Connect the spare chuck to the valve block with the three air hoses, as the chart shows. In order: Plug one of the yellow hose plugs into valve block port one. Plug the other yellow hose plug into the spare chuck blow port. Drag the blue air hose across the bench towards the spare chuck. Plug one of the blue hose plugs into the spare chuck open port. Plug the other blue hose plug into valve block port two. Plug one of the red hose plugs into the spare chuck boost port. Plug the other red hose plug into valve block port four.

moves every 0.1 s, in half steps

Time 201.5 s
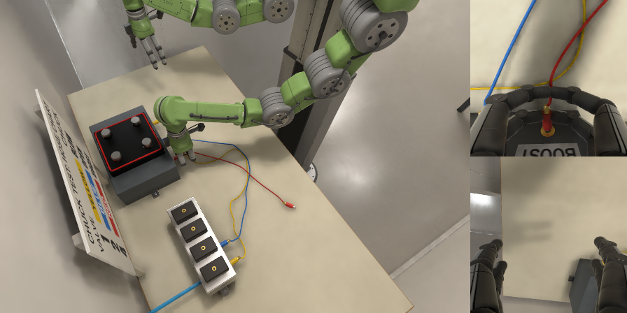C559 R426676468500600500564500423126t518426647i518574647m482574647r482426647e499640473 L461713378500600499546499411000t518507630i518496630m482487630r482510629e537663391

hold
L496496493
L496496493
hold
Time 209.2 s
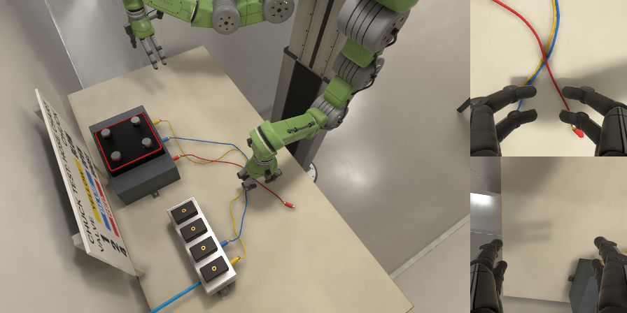C559 R426676468500600500564500423126t518426647i518574647m482574647r482426647e498640473 L527710352500600501591500540031t518523631i518477630m482477630r482523630e582675398

L545506470499462498500
L545506470499464498500
L546508471499464498500
L549506471499464498500
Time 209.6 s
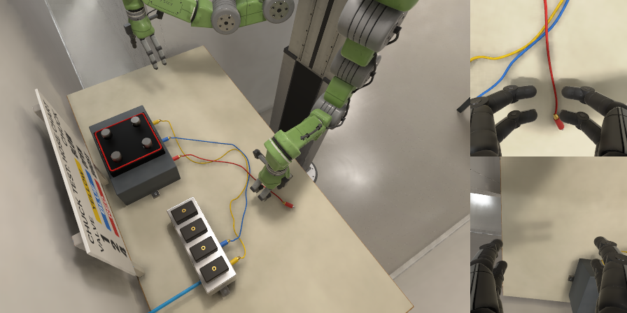C559 R426676468500600500564500423126t518426647i518574647m482574647r482426647e498640473 L537712346500600501577499564031t518523631i518477630m482477630r482523630e584676400

L549506471500464500500
L543506474500468500500
L537504476499474498500
L528502481499480498500
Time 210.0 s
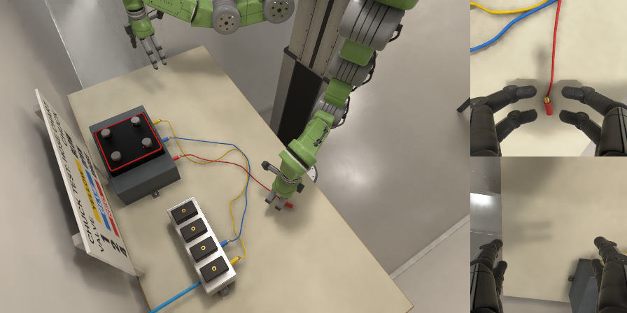C559 R426676468500600500564500423126t518426647i518574647m482574647r482426647e498640473 L546713340500600501560499580031t518523631i518477630m482477630r482523630e584677401

L519502489499486498500
L512502495499492498500
hold
hold
hold
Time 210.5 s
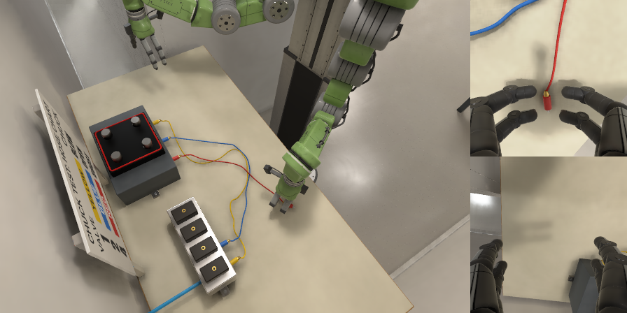C559 R426676468500600500564500423126t518426647i518574647m482574647r482426647e498640473 L547713339500600501556499583031t518523631i518477630m482477630r482523630e584677401

L500500500
L498502501
L498504501498498501500
L498508501500496503500
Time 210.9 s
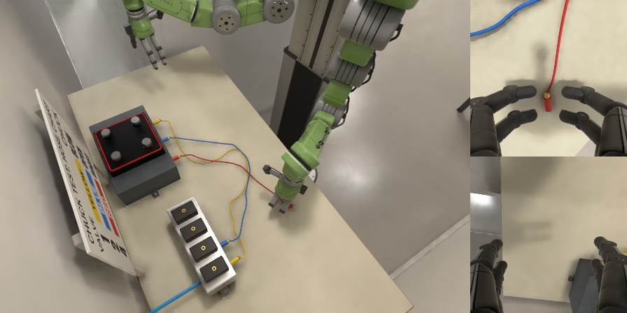C559 R426676468500600500564500423126t518426647i518574647m482574647r482426647e498640473 L547714339500600500555500583031t518523631i518477630m482477630r482523630e584677402

L498510501
L500510500500498500500
L500510500
L501510502
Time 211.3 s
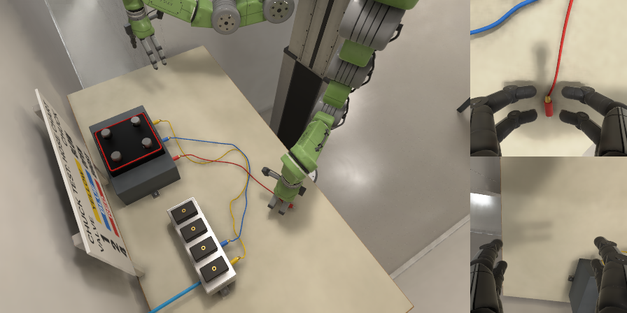C559 R426676468500600500564500423126t518426647i518574647m482574647r482426647e498640473 L546716339500600500554500584031t518523631i518477630m482477630r482523630e584678402

L501510502
L503510500
L501510502
L501510502
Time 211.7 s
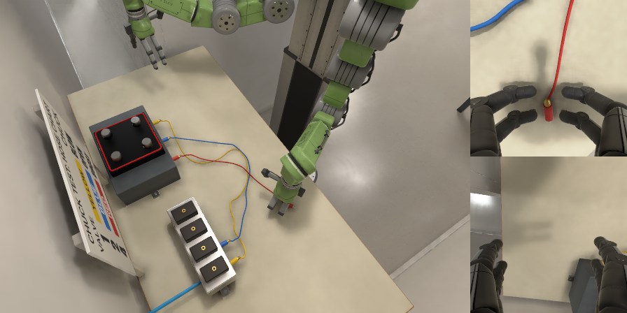C559 R426676468500600500564500423126t518426647i518574647m482574647r482426647e498640473 L546719339500600501554500584031t518523631i518477630m482477630r482523630e584678402

L500510500
L502508499
L501508502
L501510502
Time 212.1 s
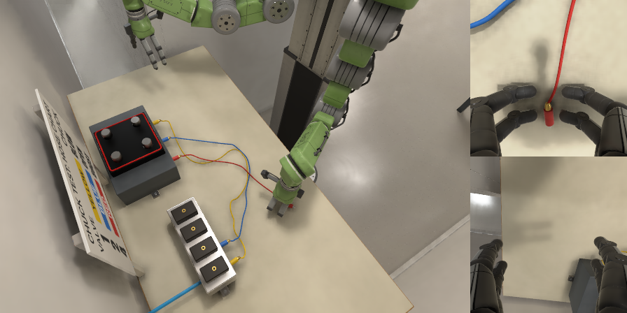C559 R426676468500600500564500423126t518426647i518574647m482574647r482426647e498640473 L546721339500600500554500584031t518523631i518477630m482477630r482523630e585678403

L501510502
L501508502
L501506502
L503504500
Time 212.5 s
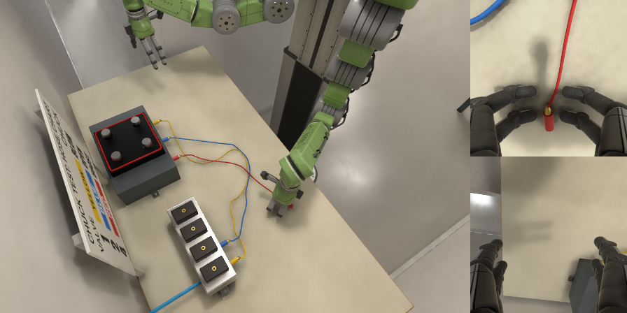C559 R426676468500600500564500423126t518426647i518574647m482574647r482426647e498640473 L546723339500600500554500584031t518523630i518477630m482477630r482523630e585678403

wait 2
Lt500498500i500502500m500502500r500498500
L504502502t500495500i500505500m500505500r500495500
L506502500
Li500505500m500504500r500496500
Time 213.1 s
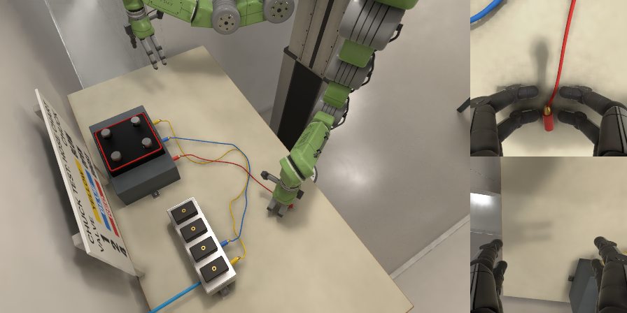C559 R426676468500600500564500423126t518426647i518574647m482574647r482426647e498640473 L546723339500600500554500584023t518519630i518480630m482481630r482519630e585678403

L506502498t500498500i500505500m500504500r500496500
Lt500498501m500504501r500496501
Lt500497501i500504501m500504501r500496501
L503500500t500497501i500504501m500504501r500496501
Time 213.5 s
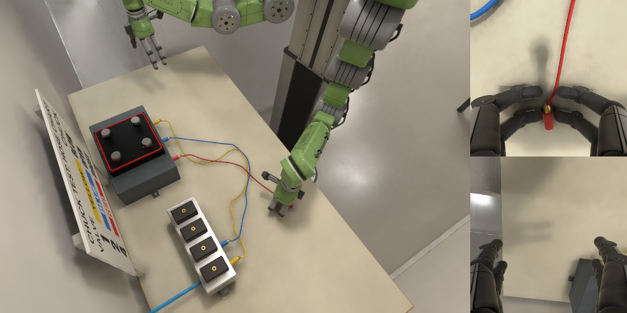C559 R426676468500600500564500423126t518426647i518574647m482574647r482426647e498640473 L547723339500600500554500584016t518517631i518485630m482485630r482515630e585678403

Lt500496500i500505500m500505500r500495500
Lt500496500i500505500m500501500r500498500
Lt500496500i500505500r500500499
Lt500496500i500505500m500499500
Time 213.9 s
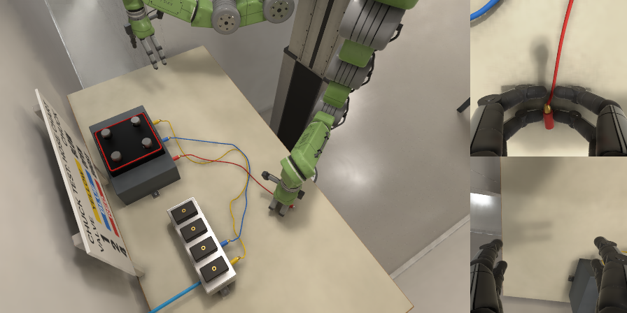C559 R426676468500600500564500423126t518426647i518574647m482574647r482426647e498640473 L547723339500600500554500584006t518513631i518490631m482486631r482513631e585678403

Lt500496500i500505500
Lt500496500i500505500
Lt500496500i500505500
Lt500496500i500505500
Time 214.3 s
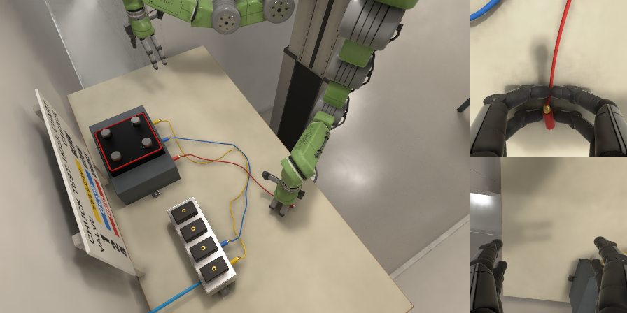C559 R426676468500600500564500423126t518426647i518574647m482574647r482426647e498640473 L547723339500600500554500584000t518509631i518494631m482485631r482514630e585678403

Lt500498499i500506499
Lt500498498i500504497m500504498r500497499
Lt500496497i500507496m500507497r500494498
Li500506496
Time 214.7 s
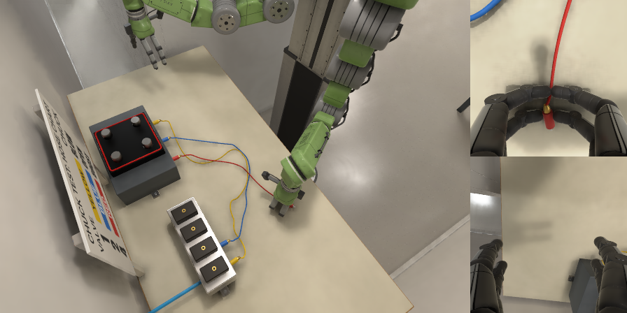C559 R426676468500600500564500423126t518426647i518574647m482574647r482426647e498640473 L547723339500600500554500584000t518510631i518495631m482486630r482513630e585678403

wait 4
L501500502
hold
hold
L503502500
hold
hold
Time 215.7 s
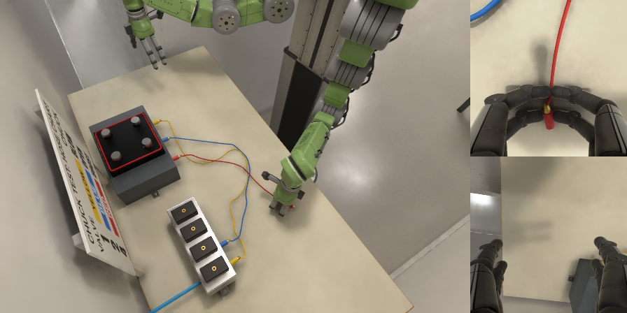C559 R426676468500600500564500423126t518426647i518574647m482574647r482426647e498640473 L547723339500600500554500584000t518510631i518495631m482487630r482513630e585678403

L503494500
L503486500
L500480500
L500480500
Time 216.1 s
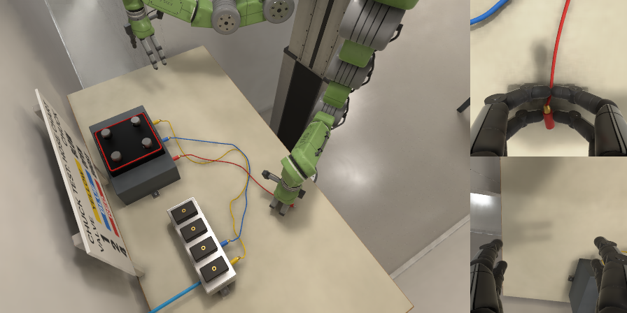C559 R426676468500600500564500423126t518426647i518574647m482574647r482426647e498640473 L547720339500600500554500584000t518510631i518495631m482487630r482513630e585678403

L501480502
L502482499500498500500
L502488499
hold
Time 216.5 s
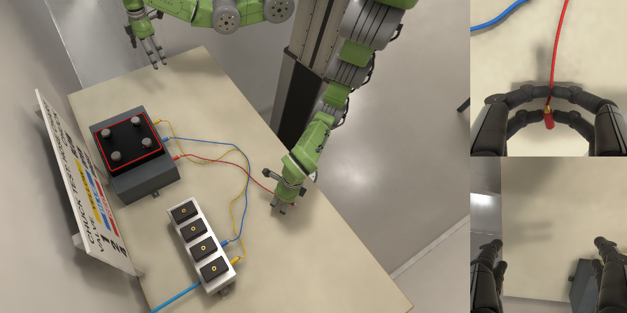C559 R426676468500600500564500423126t518426647i518574647m482574647r482426647e498640473 L547717338500600500553500585000t518510631i518495631m482487630r482513630e584678402

hold
hold
hold
L497494500500508500500t500494496i500509494m500508496r500492496
L492488497500518500500t500492495i500511493m500510495r500490495
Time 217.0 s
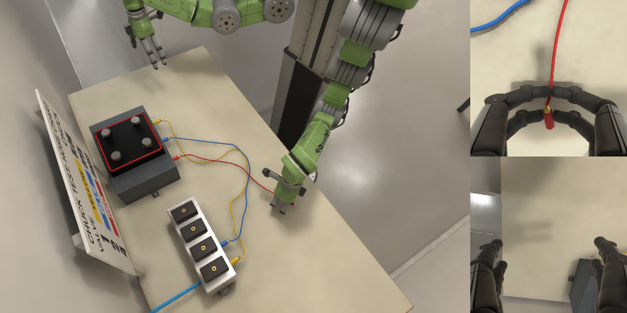C559 R426676468500600500564500423126t518426647i518574647m482574647r482426647e498640473 L546716338500600500555500583000t518510631i518495631m482487630r482513630e584678401

L484482493500526500500
L478476490500532500500
L478478490500536500500i500512493m500510495
L478484490500538500500
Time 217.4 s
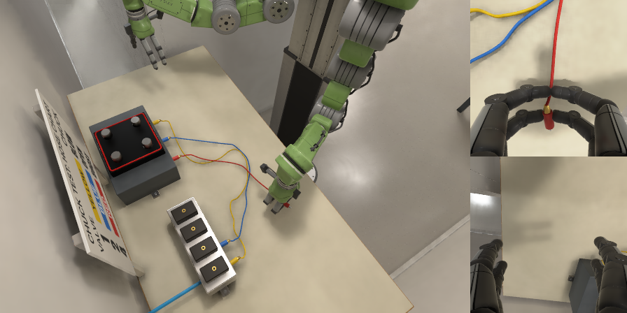C559 R426676468500600500564500423126t518426647i518574647m482574647r482426647e498640473 L542712336500600500573500569000t519509631i518495631m482487630r482512630e581677397

L478490493500538500500
L478492495500536500500
L477492498500536500500
L476494500498536501500
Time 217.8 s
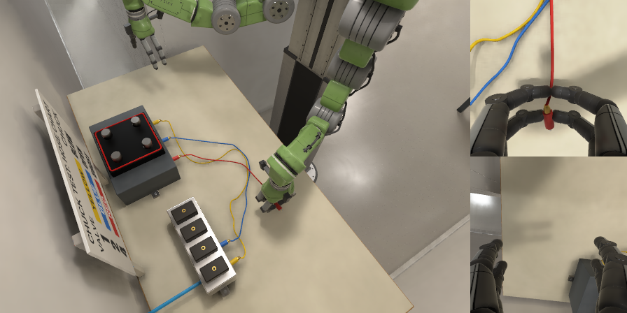C559 R426676468500600500564500423126t518426647i518574647m482574647r482426647e498640473 L536710335501600500589499546000t519509631i518496631m482487630r482512630e578675393

L476496500500536503500
L476494500501536502500
L474494501500536500500r500490495
L474496501498536501500
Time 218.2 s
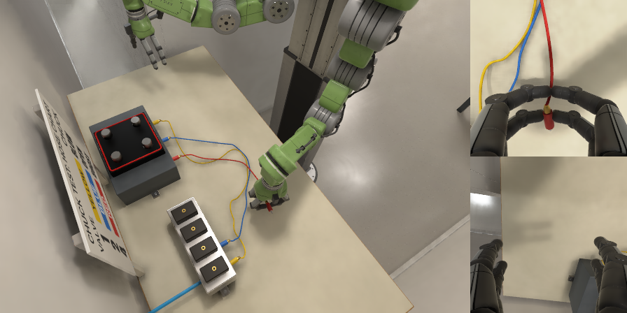C559 R426676468500600500564500423126t518426647i518574647m482574647r482426647e498640473 L531710334501600500598499520000t519509631i518496631m482487630r482512630e576674391

L474498501498538501500
L474498501500538500500
L474496504500536500500
L474496504500536500500
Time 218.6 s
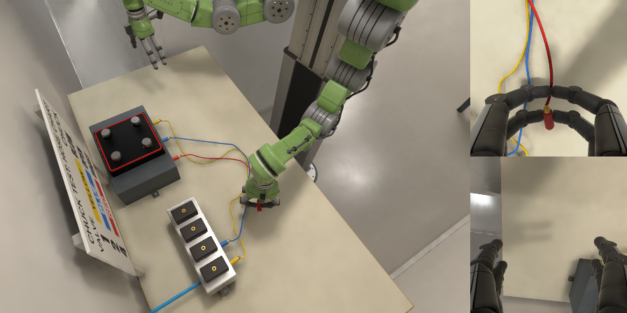C559 R426676468500600500564500423126t518426647i518574647m482574647r482426647e498640473 L524709335501600500600499492000t519509631i518496631m482487630r482512630e573673389

L473498502500536500500
L472498501501536502500
L473500502501536502500m500511495
L471500503498536501500
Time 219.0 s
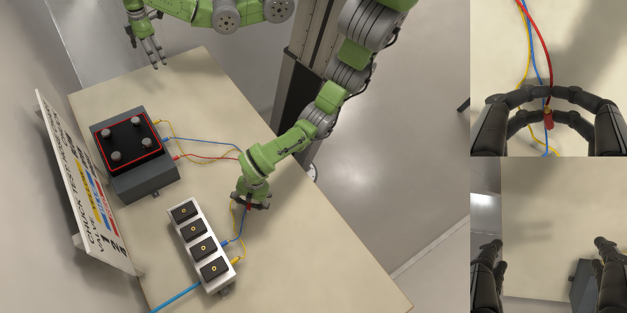C559 R426676468500600500564500423126t518426647i518574647m482574647r482426647e499640473 L518709335501600500594499465000t519509631i518496631m482487630r482512630e570672386

L473502505498538501500
L474504506500536500500
L472502508500536500500
L470500508501536502500
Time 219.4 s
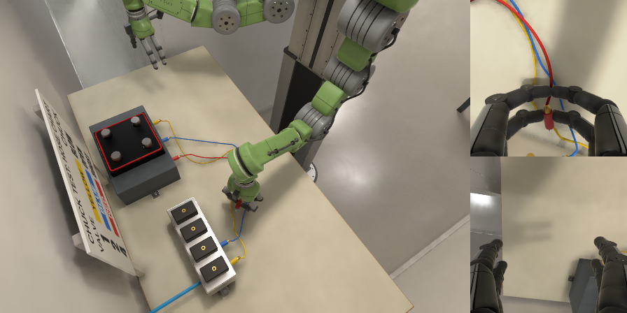C559 R426676468500600500564500423126t518426647i518574647m482574647r482426647e499640473 L511710336501600500580499440000t519509631i518496631m482487630r482512630e566671385

L468502506501536502500
L465504506498536501500
L464504501498538501500
L462504498501536502500
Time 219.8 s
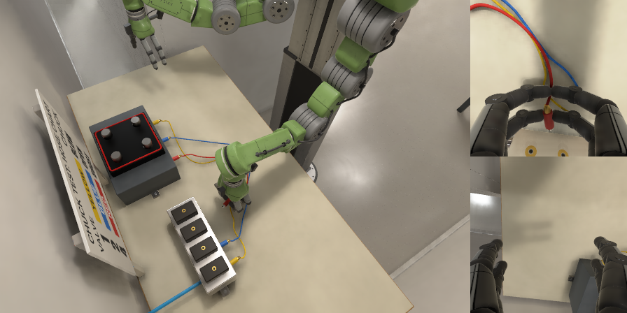C559 R426676468500600500564500423126t518426647i518574647m482574647r482426647e499640473 L503711337501600500561499420000t519509631i518496631m482487630r482512630e562670383

L462506496501532502500
L466508495498526501500
L475506495498520501500
L483504496498514501500
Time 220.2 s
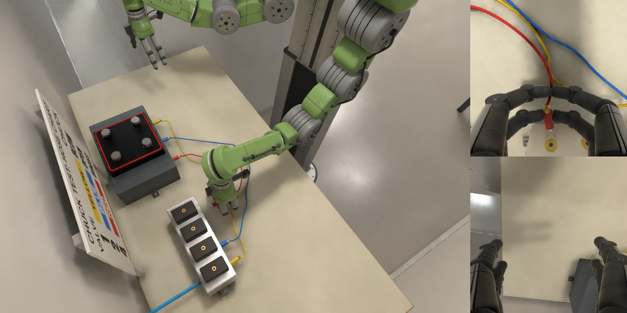C559 R426676468500600500564500423126t518426647i518574647m482574647r482426647e499640473 L495713336501600500543499410000t519509631i518496631m482487630r482512630e557669380

L490502498
hold
L503498500501500502500
hold
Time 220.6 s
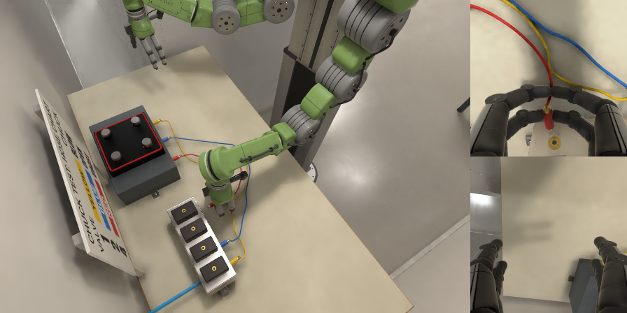C559 R426676468500600500564500423126t518426647i518574647m482574647r482426647e499640473 L494713336500600500541500409000t519509631i518496631m482487630r482512630e556668380

hold
hold
L499498496
L496498493
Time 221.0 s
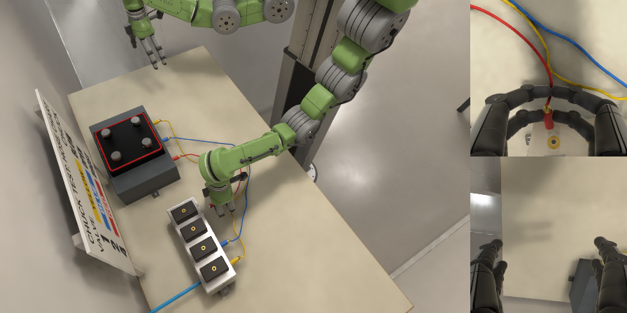C559 R426676468500600500564500423126t518426647i518574647m482574647r482426647e499640473 L494713335500600500541500409000t519509631i518496631m482487630r482512630e555668379

L497500490
L498500491
L495500494
L492498494
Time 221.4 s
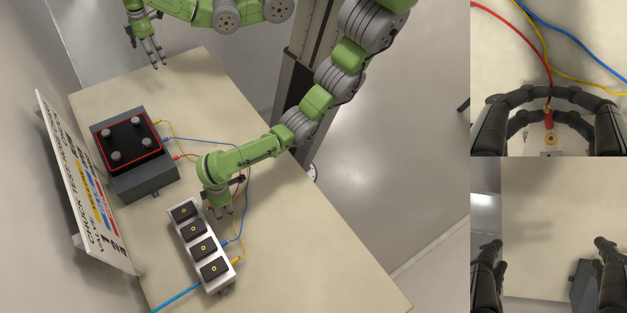C559 R426676468500600500564500423126t518426647i518574647m482574647r482426647e499640473 L492713333500600500541500409000t519509631i518496631m482487630r482512630e554667378

L492498494
L493498495
L493498495
L493498495
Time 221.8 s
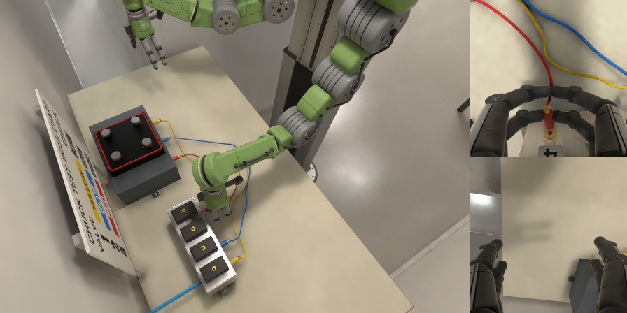C559 R426676468500600500564500423126t518426647i518574647m482574647r482426647e499640473 L490713332500600500541500409000t519509631i518496631m482487630r482512630e552666377

L495500497
L496498498
L499498498
L499498498
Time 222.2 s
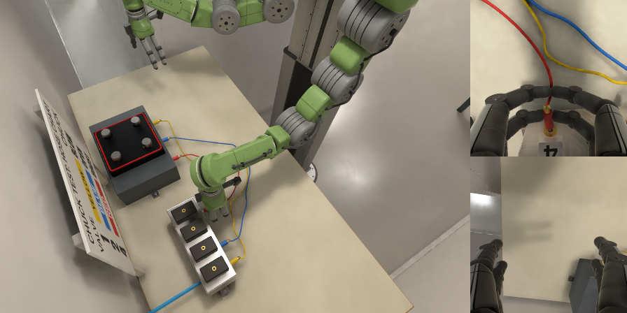C559 R426676468500600500564500423126t518426647i518574647m482574647r482426647e499640473 L489713331500600500541500409000t519509631i518496631m482487630r482512630e551666376

L499498498
L499498498
hold
L499500496
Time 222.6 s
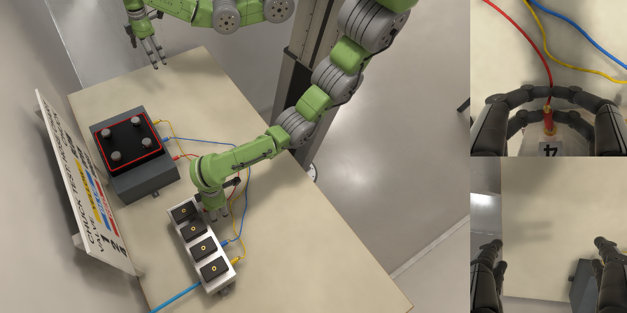C559 R426676468500600500564500423126t518426647i518574647m482574647r482426647e499640473 L489713331500600500541500409000t519509631i518496631m482487630r482512630e550666376

L497500497
L501498502
L503498500
hold
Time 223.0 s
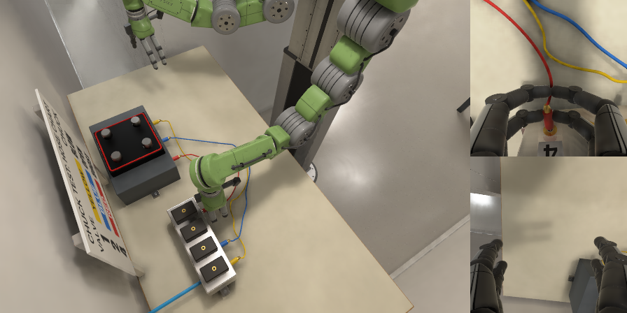C559 R426676468500600500564500423126t518426647i518574647m482574647r482426647e499640473 L488713331500600500541500409000t519509631i518496631m482487630r482512630e550666376

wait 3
Li500511493m500510495r500491495
L500498500i500510494r500492496
L499498498t500493496i500509494m500508496r500493496
hold
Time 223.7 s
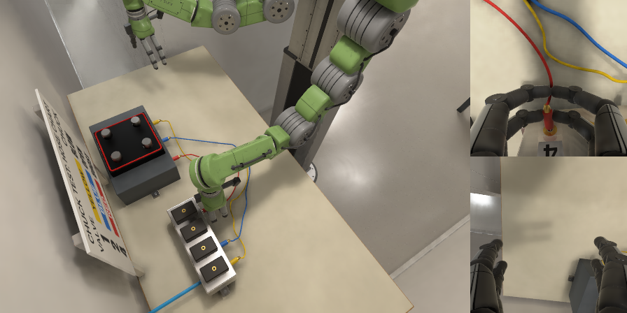C559 R426676468500600500564500423126t518426647i518574647m482574647r482426647e499640473 L488713331500600500541500409000t519509631i518496631m482487631r482512630e550666375

L499498498500498500500t500494496
L499498498500496500500i500508495m500508496r500494497
L500498497500496500500m500507496
L499498496498496501500
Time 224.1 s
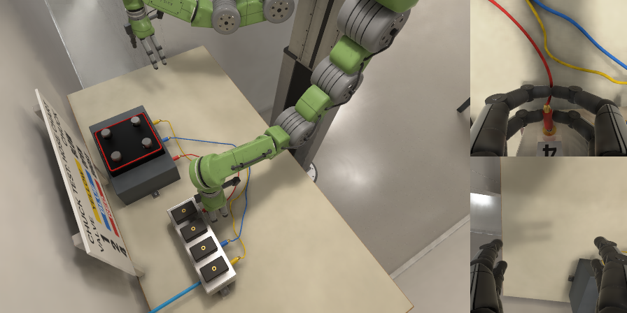C559 R426676468500600500564500423126t518426647i518574647m482574647r482426647e499640473 L488713331500600500543500410000t519510631i518496631m482487631r482512630e550666375

L499498496498496501500
L500496497500496500500
L500496497500494500500
L499498496
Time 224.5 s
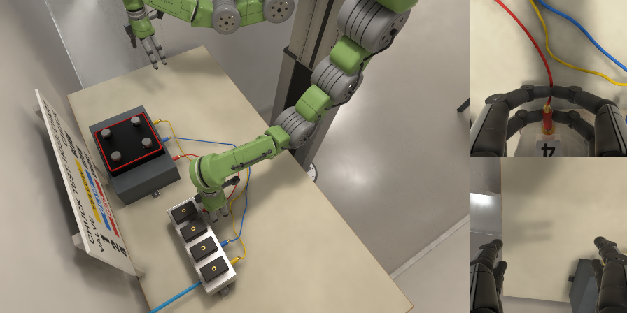C559 R426676468500600500564500423126t518426647i518574647m482574647r482426647e498640473 L488713331500600500546500411000t519510631i518496631m482486630r482512630e550666375

Lm500508497
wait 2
Lt500492495i500510493m500510495r500492496
Lt500489492i500516488m500516491r500487492
Lt500486491i500519486m500519489r500484490
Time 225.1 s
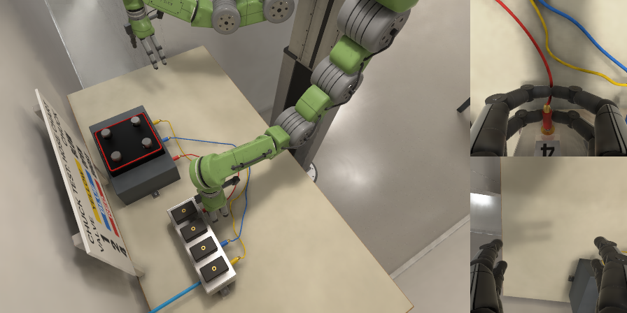C559 R426676468500600500564500423126t518426647i518574647m482574647r482426647e498640473 L488713331500600500546500411000t519509631i518496631m482486630r482511629e550666375

Lm500519489r500484490
L499498496
Lm500519489
L499498496
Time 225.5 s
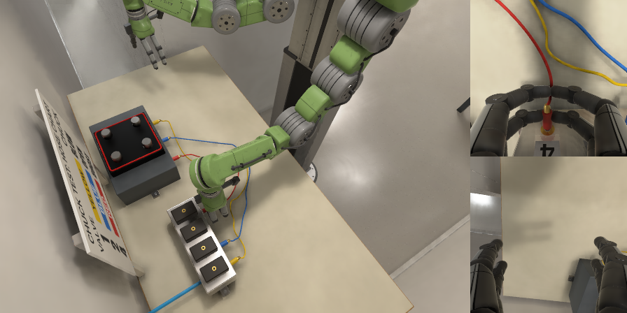C559 R426676468500600500564500423126t518426647i518574647m482574647r482426647e498640473 L488713331500600500546500411000t519509631i518496631m482487630r482511629e550666375

hold
L496498495
L495498494
hold
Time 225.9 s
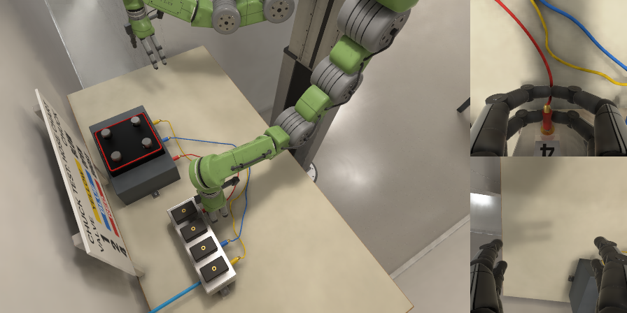C559 R426676468500600500564500423126t518426647i518574647m482574647r482426647e498640473 L488714331500600500546500411000t519509632i518496631m482487630r482510629e550666375

L495498494
hold
L495496494
L495496494
